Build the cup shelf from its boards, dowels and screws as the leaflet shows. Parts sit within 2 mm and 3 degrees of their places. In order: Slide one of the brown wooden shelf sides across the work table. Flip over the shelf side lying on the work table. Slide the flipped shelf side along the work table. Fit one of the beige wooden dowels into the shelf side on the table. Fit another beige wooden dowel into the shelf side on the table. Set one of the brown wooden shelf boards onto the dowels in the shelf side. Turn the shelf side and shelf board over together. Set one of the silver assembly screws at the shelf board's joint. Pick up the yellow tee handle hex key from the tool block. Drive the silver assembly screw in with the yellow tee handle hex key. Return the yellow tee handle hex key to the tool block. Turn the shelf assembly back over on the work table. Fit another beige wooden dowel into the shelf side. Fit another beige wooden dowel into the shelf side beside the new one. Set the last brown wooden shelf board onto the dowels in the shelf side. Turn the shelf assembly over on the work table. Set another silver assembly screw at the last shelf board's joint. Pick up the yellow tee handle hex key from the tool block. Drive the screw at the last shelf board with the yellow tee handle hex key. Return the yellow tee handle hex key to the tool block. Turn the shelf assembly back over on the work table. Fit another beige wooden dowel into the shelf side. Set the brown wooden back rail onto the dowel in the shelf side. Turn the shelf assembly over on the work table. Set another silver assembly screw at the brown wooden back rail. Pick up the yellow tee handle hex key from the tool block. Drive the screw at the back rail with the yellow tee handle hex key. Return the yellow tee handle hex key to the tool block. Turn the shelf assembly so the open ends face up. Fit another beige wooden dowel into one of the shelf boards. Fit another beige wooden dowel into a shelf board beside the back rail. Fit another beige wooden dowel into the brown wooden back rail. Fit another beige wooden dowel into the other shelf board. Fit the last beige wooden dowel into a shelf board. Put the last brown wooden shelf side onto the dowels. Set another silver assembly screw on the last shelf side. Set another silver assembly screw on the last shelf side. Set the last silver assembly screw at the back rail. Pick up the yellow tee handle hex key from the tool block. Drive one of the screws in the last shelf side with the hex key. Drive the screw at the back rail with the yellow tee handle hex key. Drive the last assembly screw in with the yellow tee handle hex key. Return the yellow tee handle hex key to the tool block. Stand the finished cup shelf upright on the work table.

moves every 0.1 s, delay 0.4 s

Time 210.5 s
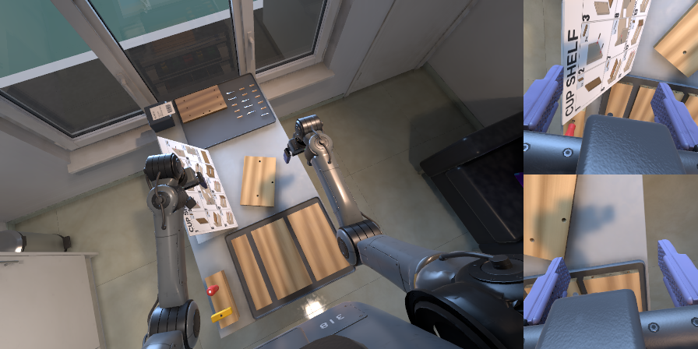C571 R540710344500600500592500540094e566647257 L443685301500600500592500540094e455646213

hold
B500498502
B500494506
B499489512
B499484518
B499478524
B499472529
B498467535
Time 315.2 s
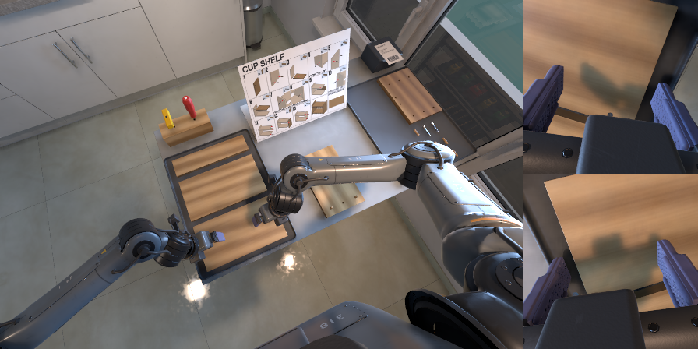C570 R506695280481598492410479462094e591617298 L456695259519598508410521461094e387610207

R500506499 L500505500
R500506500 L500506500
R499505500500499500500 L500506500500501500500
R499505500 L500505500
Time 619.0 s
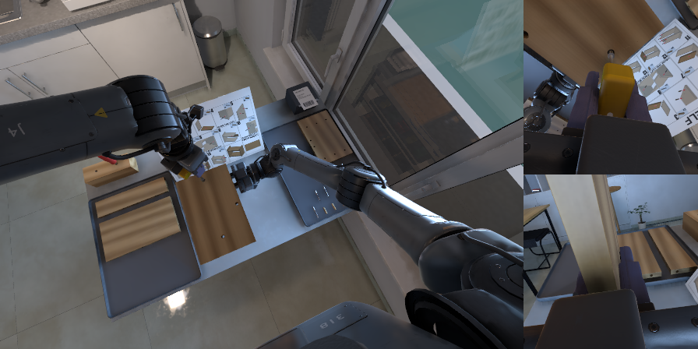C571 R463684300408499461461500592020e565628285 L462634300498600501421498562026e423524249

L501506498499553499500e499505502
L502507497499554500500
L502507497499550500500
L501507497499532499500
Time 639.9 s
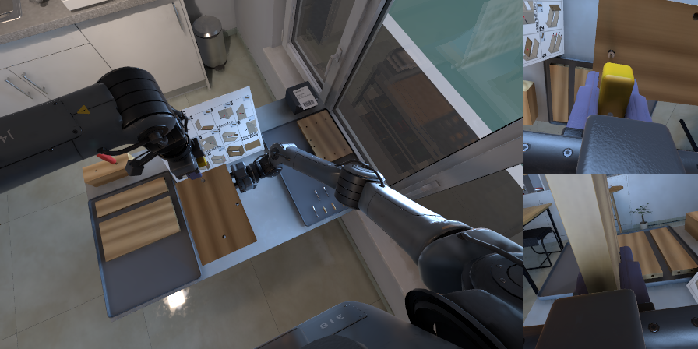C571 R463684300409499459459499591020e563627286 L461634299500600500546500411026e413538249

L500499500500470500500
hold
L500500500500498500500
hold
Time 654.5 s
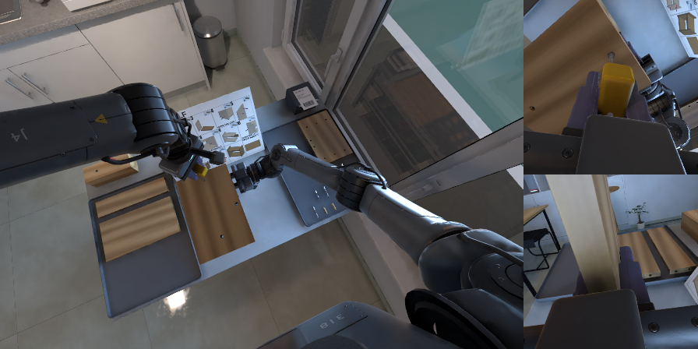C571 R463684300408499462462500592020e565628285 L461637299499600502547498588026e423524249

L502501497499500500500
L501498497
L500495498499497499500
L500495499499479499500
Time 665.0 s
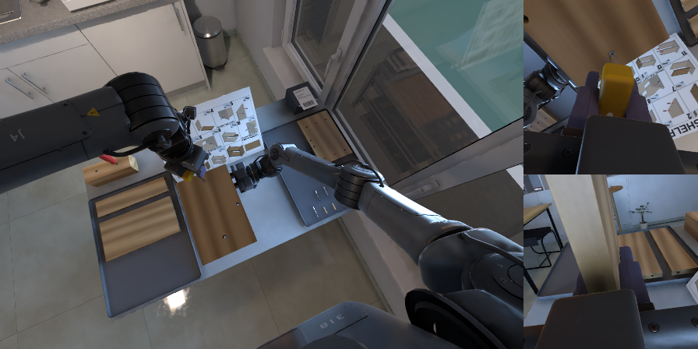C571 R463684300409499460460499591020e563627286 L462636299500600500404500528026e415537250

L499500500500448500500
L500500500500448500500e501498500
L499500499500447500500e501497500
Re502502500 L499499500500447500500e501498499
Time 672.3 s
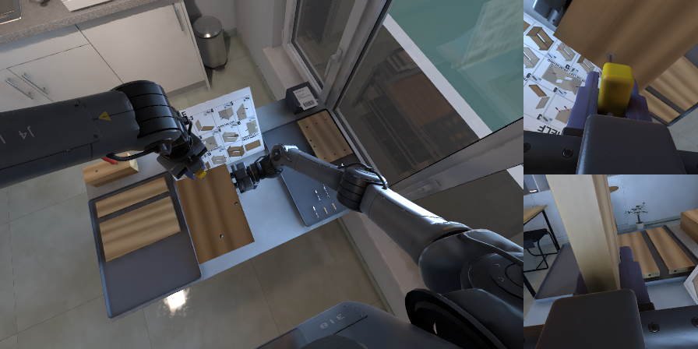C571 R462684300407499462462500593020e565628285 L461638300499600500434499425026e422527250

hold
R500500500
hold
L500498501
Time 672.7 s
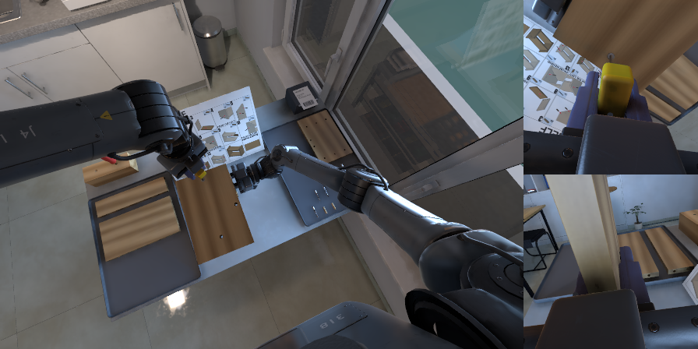C571 R462684300407499463463500593020e566629284 L461637300499600500434499425026e423527250

L500496500
L499494500
L498492500500498500500
L495491500500494500500
L492491499500491500500
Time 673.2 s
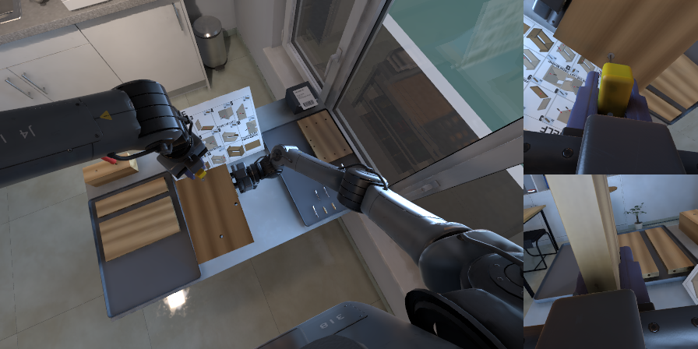C571 R462684300407499463463500593020e566628284 L461637300499600500434499425026e423527250

L489493497500488500500
L487494497500485500500
L486494496500483500500
L485494495500483500500
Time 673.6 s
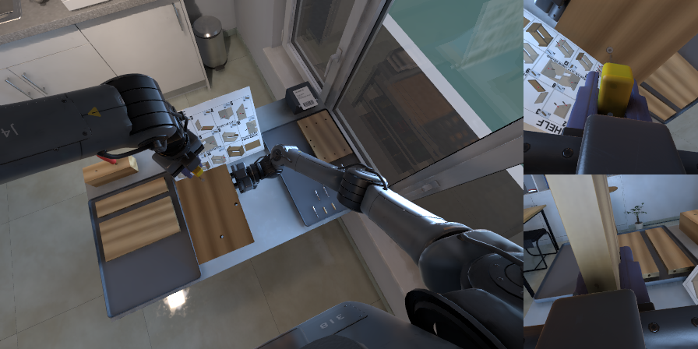C571 R462684300407499463463499593020e566628285 L459634300499600500439499421026e421525249

L485494496500483500500e489497490
L485494497500483500500
L485495497500484500500
L484497497500484500500
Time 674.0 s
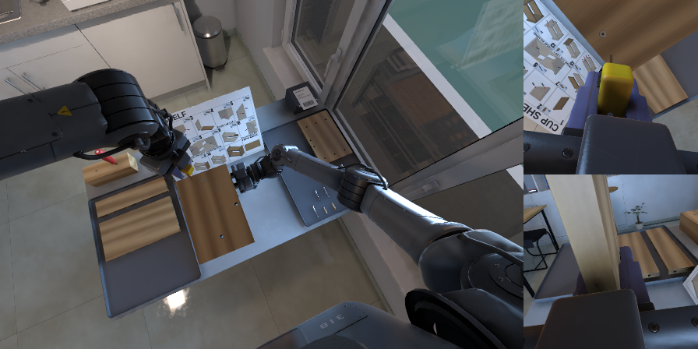C571 R463684300407499463463499593020e565628285 L454631298499600500459500409026e416525245

L482501497500483500500
L479504497500483500500
L477505497500483500500
L477506497500483500500
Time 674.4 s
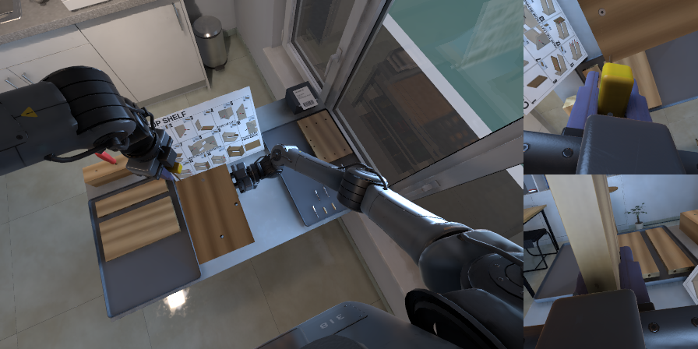C571 R463684300407499463463500593020e566628285 L447628296499600500484500401026e412524241

L478506497500484500500
L479505496501484500500
L479505496501483500500e484513490
L478506497500483500500
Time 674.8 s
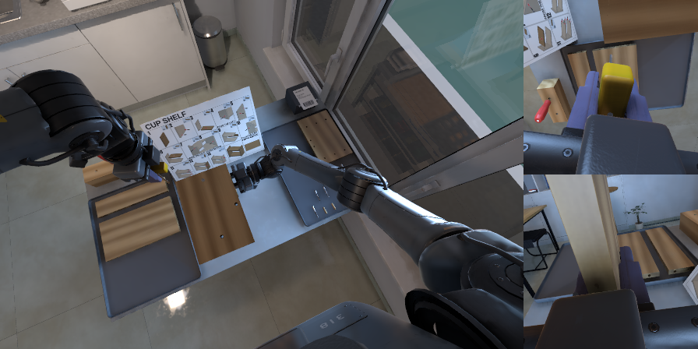C571 R463684300407499463463500593020e566628285 L437630295499600500510500401026e406527237

L477506497500483500500
L478506497500483500500
L479508497500484500500
L480511498500484500500
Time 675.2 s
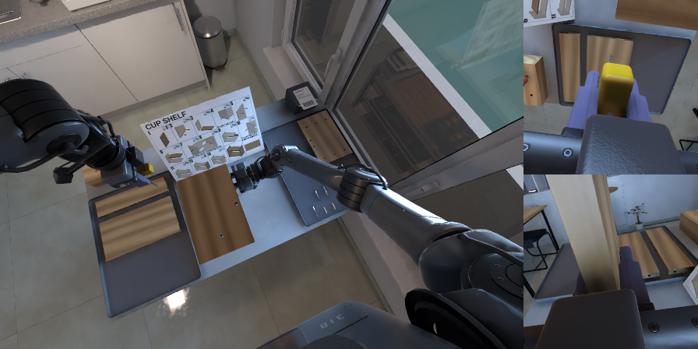C571 R463684300407499463463499593020e565628285 L428633293499600500536501407026e399532233

L480516499500483500500
L481519500500483500500
L482520499500484500500
L483520498501485500500e493518496
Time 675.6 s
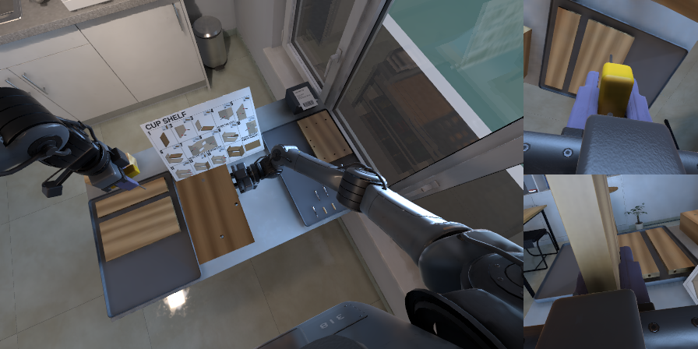C571 R463684300407499463463500593020e565628285 L418637292500600500558500419026e395536229

L484520498501484500500
L483521499500483500500
L482522500500483500500
L482522500500483500500
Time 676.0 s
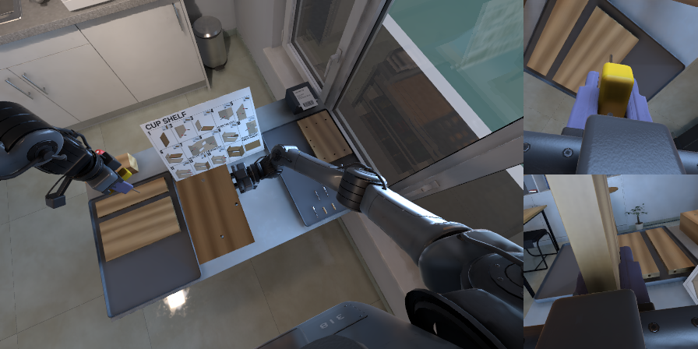C571 R463684300407499462462500593020e565628285 L410645291500600500577500436026e392542228

L483520500500483500500
L483519500500484500500
L482521498501484500500
L482522498501483500500
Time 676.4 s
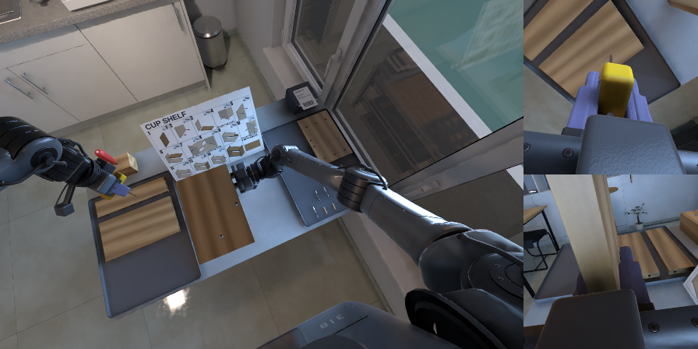C571 R463684300407499462462500593020e565628285 L402655291500600500591500459026e389550227

L484522499500483500500
L486522500500484500500
L487523498500484500500
L487525496500483500500
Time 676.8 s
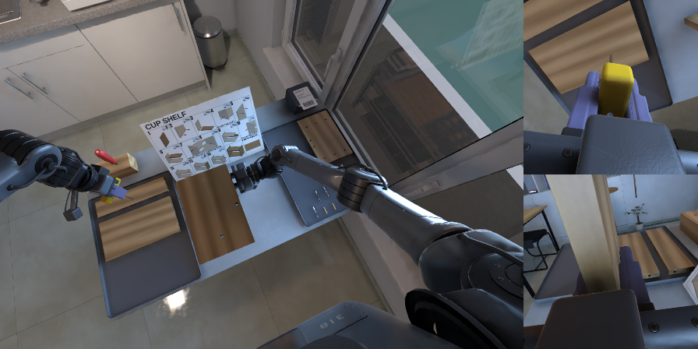C571 R463684300407499462462500593020e565628285 L394664290500600500599500484026e388557226

L489528496500483501500
L490529496500484501500
L491527495501485500500
L493522496501487500500
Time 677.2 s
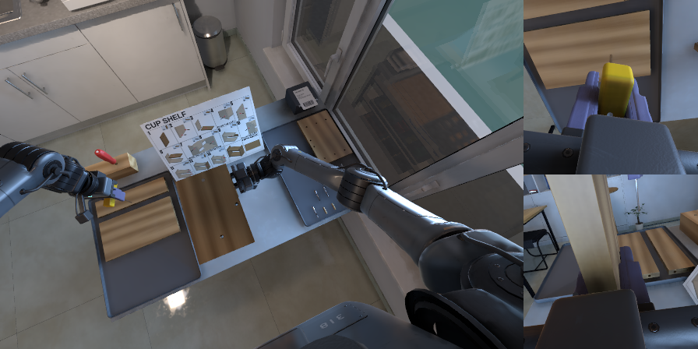C571 R463684300407498462462500593020e565628285 L388675290501600500600499509026e389564227

L494515498500490500500
L496509499500494500500
L498504499
hold
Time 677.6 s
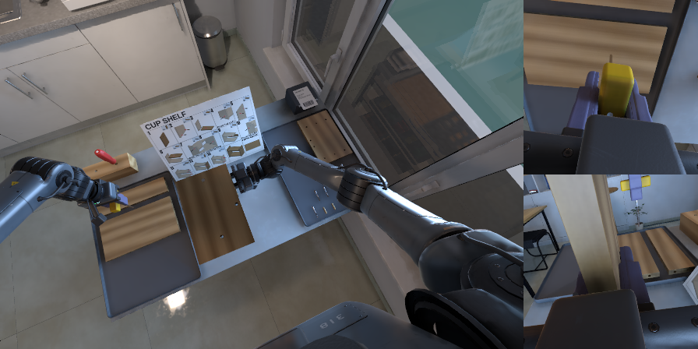C571 R463684300407498462462499593020e565628285 L384687287500600501594500533026e390574227

hold
hold
R500501500
R501501499 B501501500
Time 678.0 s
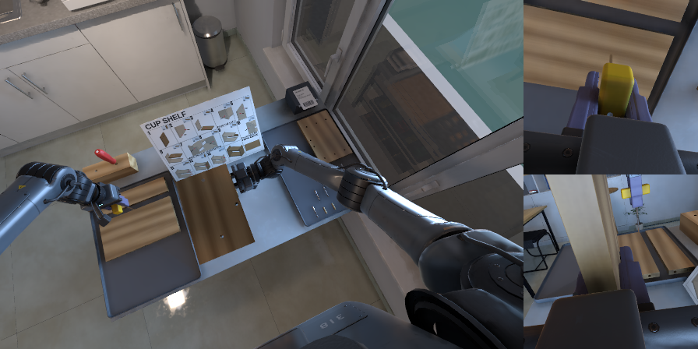C571 R463684300407498462462500593020e565628285 L383691287500600501592500540026e390577227

R502501498 B503501500
R502501498 B504502500
R503501498 B504502500
R503501497 B504502500
R504501496 B505503500
R505501496 B506504500
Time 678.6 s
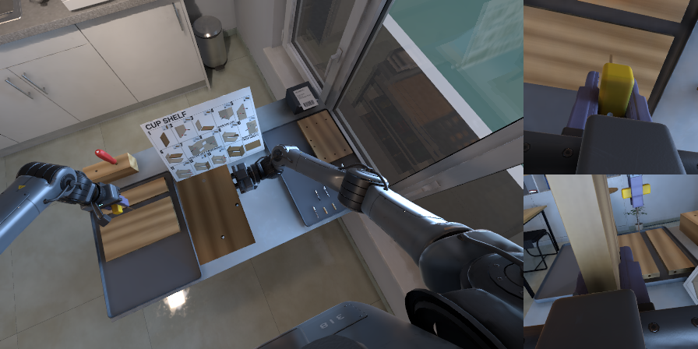C571 R463684300407498463463499593020e566629285 L383691287500600500592500540026e390577227

R506501495 B507504500
R506501494 B508504500
R507501494 B509504500
R507501494 B510505500
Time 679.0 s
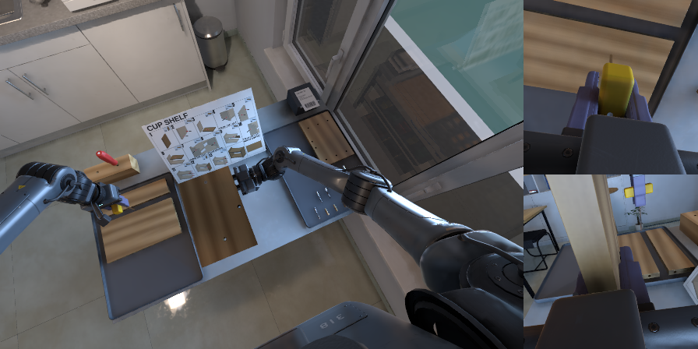C570 R460687302407498463463499593020e564633287 L378694291500600500592500540026e385580232

R508501493 B510505500
R509501492 B510506500
R509501492 B511506500
R509501492 B512506500
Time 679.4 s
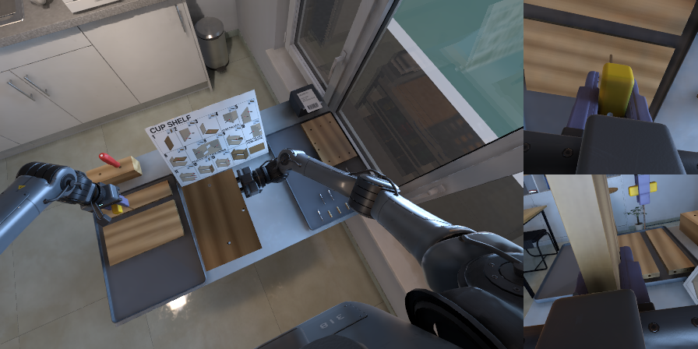C570 R461684296408498462462499592020e567632282 L376691286500600500591500541026e384578227

R510501492 B512506500
R510501491 B512507500
R511500490 B513507500
R511501490 B514507500
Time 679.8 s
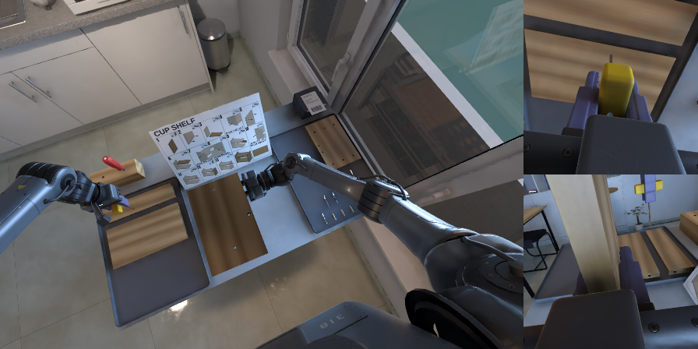C571 R467689294407498463463499593020e575638279 L377696289500600500592500539026e385583229

R511500491 B514507500
R511500491 B514508500
R512500490 B514508500
R512501490 B514508500
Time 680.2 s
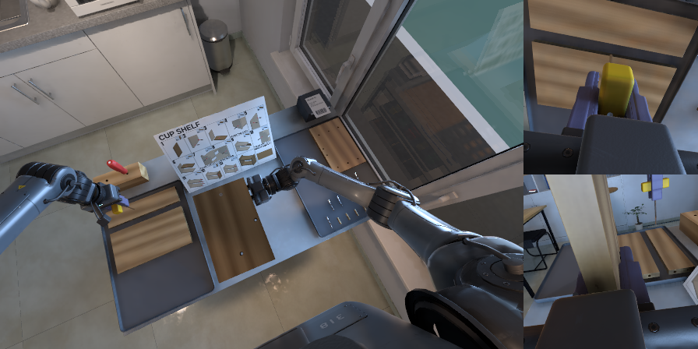C570 R473687296407498464464499593020e582637281 L378694296500600500592500539026e385580236

R512501489 B515508500
R512501489 B515508500
R512500489 B515507500
R512500489 B515507500
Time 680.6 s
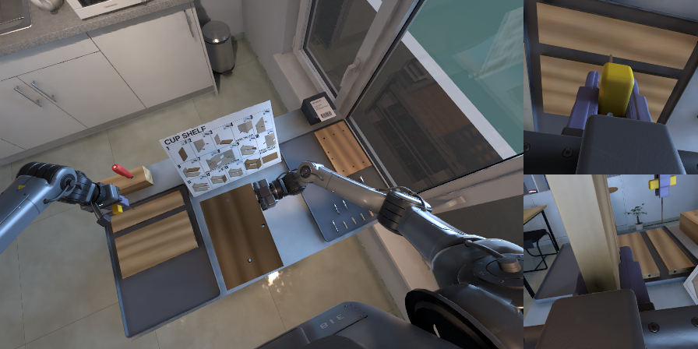C571 R472684285407499462462499593020e583635272 L372690288500600500591500540026e380577228

R512501490 B515508500
R512501491 B515508500
R512500490 B514508500
R512500490 B514508500
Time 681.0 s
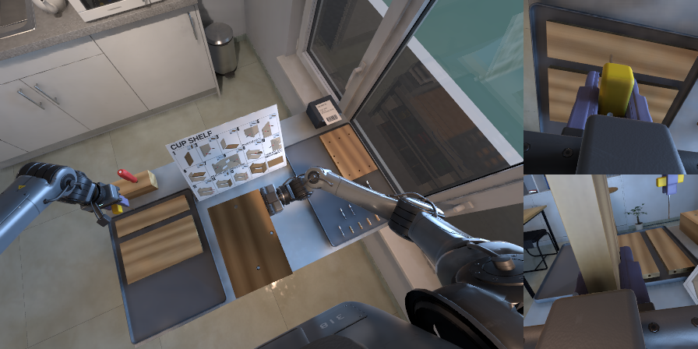C571 R485686284407499463463499593020e596637271 L379693292500600500592500540026e386580232

R511500490 B514508500
R511500490 B514507500
R511501490 B514507500
R511500490 B514507500
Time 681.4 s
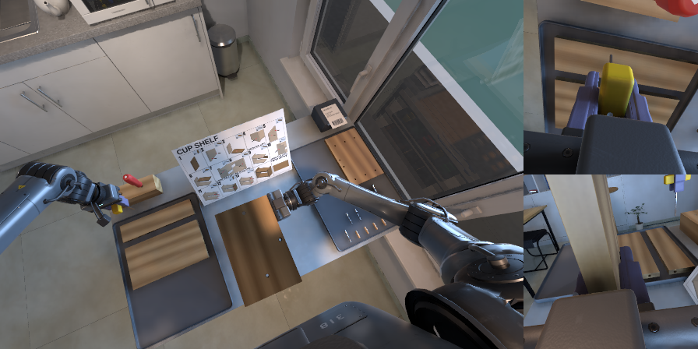C572 R488689276407499463463499593020e599639263 L376696289500600501592500539026e383582229

R510500491 B513507500
R510500492 B512507500
R509500492 B511506500
R508500492 B511506500
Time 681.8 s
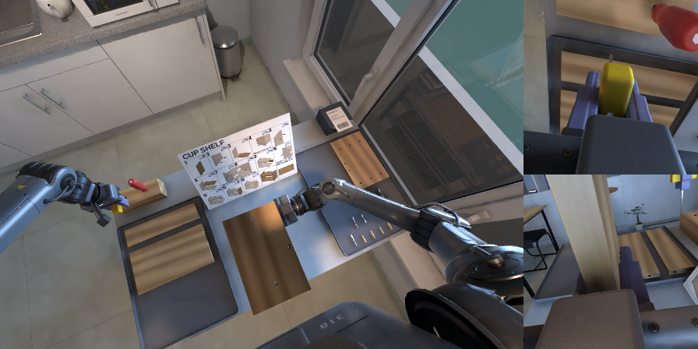C571 R498688272407499463464499593020e608637261 L381695290500600500592500539026e388582230

R508500492 B511506500
R508500493 B511505500
R507500493 B510505500
R507500494 B509505500
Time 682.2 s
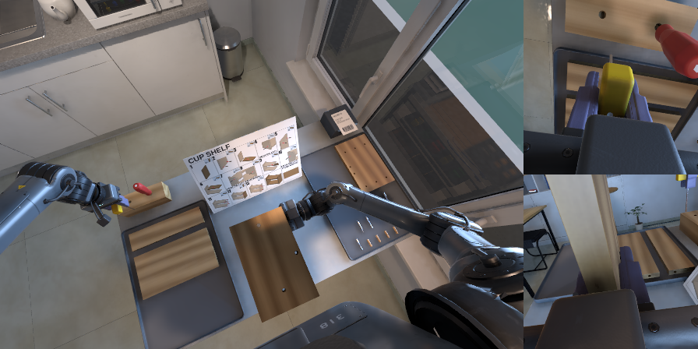C571 R502688271407499463463499593020e612635261 L379694291500600500592500540026e387581231

R506500495 B508504500
R505500495 B507504500
R505500495 B506504500
R504500496 B506503500
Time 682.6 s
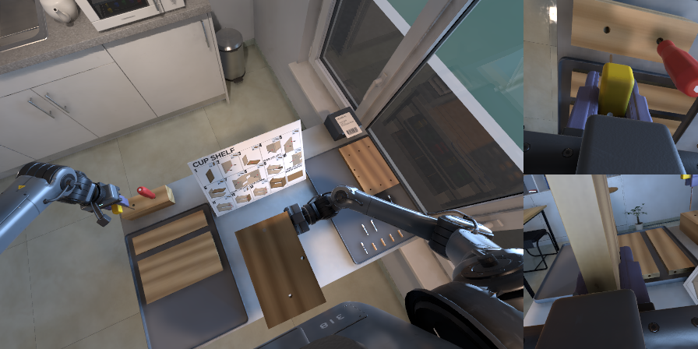C571 R501688265407499464464499593020e610634256 L374695291500600501592500539026e381582231

R503500496 B505502500
R503500497 B505502500
R503500497 B504502500
B503502500
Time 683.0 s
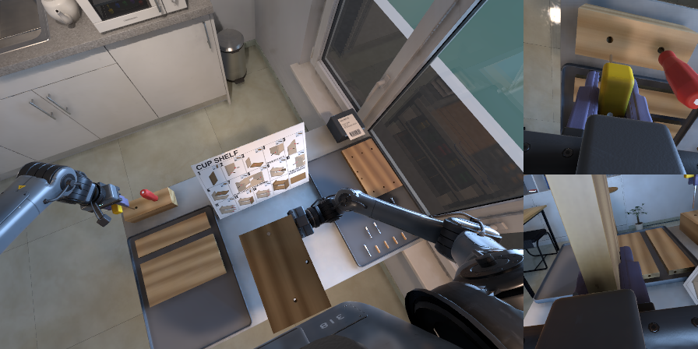C571 R507691257407499463463499593020e617636250 L378698283500600500592500540026e386585223

R501500500
R500500499
hold
hold
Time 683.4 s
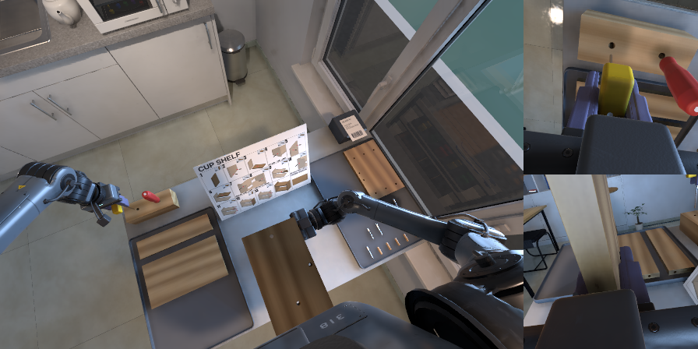C572 R506690257407499463463499593020e615634250 L375697285500600500592500540026e383583225

hold
R500500500500500500500 L500502500
L500505501
L500509501
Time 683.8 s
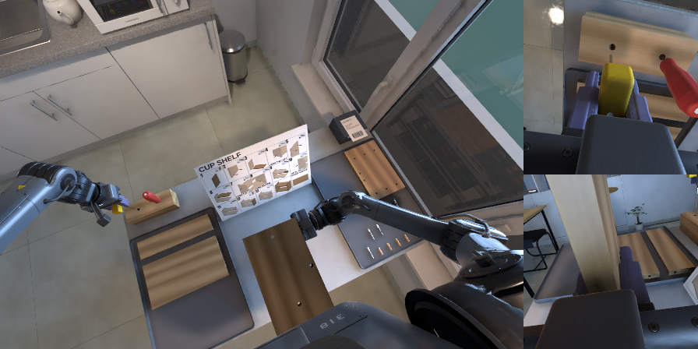C572 R507690256407499463463499593020e615634250 L375697285500600500592500540026e383583225

L501513501
L501516501
L501517502
L500519502
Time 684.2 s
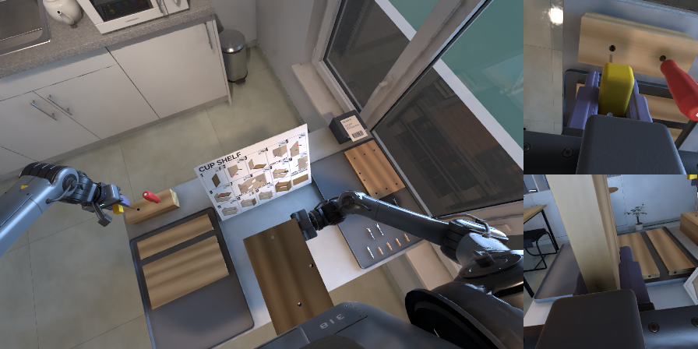C572 R507690256407499463463499593020e615634250 L375698285500600501592500540026e383584225

L499521501
L498521501
L498520500
L499517500
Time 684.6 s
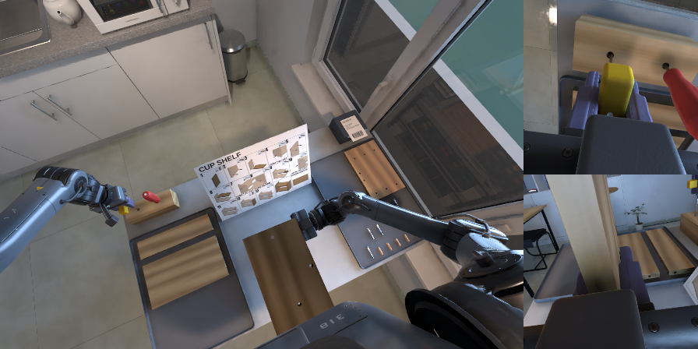C572 R507690256407499463463499593020e615634250 L376706285500600500592500540026e386589228

L500513500
L500509500
L500506501
L499504501
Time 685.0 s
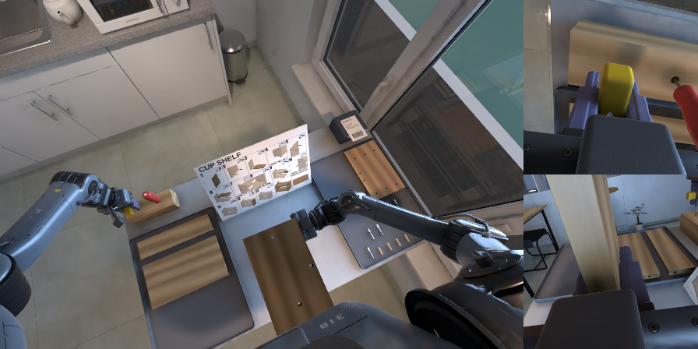C572 R507690256407498463463499593020e615634250 L375715285500600500592500540026e391596231

L499503501
hold
hold
hold
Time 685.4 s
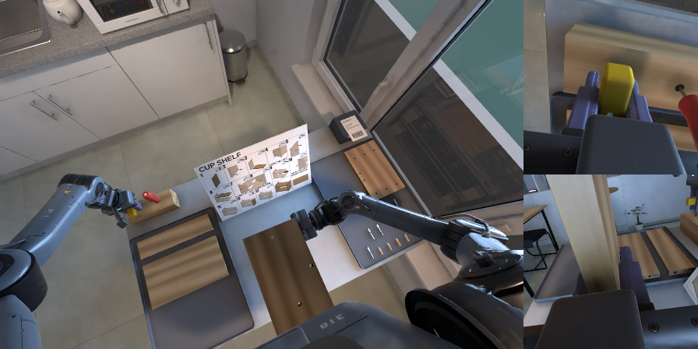C572 R507690256407498463463499593020e615634250 L375719286500600500592500540026e394600232

L500500500500500500521
hold
hold
hold
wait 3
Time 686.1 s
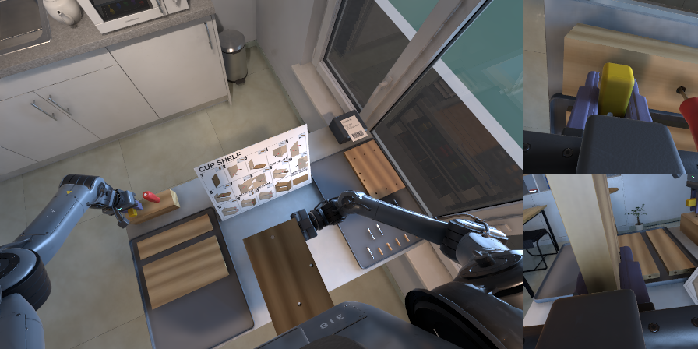C572 R507690256407498463463499593020e615634250 L375720286500600500592500540026e395601232

hold
hold
hold
L500498500
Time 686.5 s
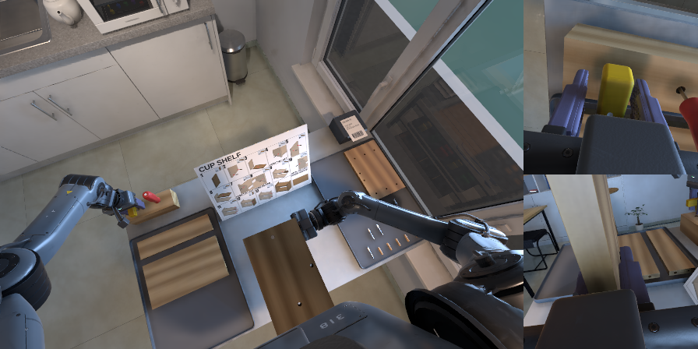C572 R507690256407498463463499593020e615634250 L375720286500600500592500540047e395601232

L500494500
L499485500
L499473500e483476493
L499465500
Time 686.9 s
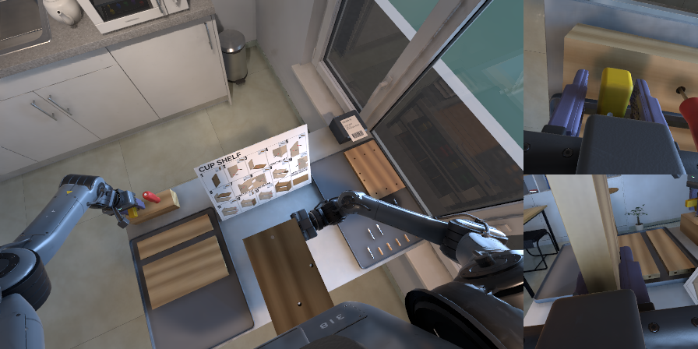C572 R507690256407498463463499593020e615634250 L375720286500600500592500540047e395601232

L499462500
L501467499
L501475500
L501485500
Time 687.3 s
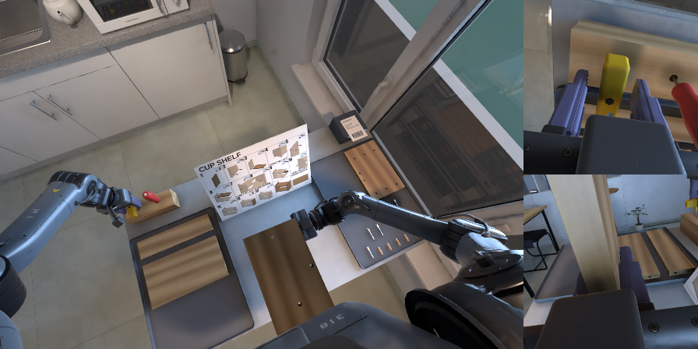C572 R507690256407498463463499593020e615634250 L375711286500600501592500540047e390595230

hold
L499499500
hold
hold
